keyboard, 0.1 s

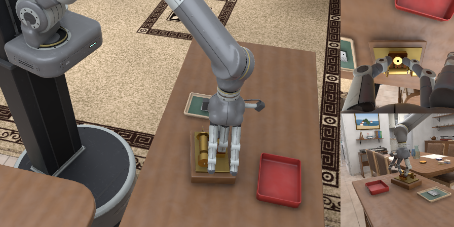R 154 804 728, 0 100 0, -8 0 -100, 26, tips 0 -26 176, 30 125 157, 0 23 178, -30 125 157. Camera 898, 0 69 72, 100 0 0

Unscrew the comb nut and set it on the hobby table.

> x7 thumb 0 2 0 middle 0 1 0
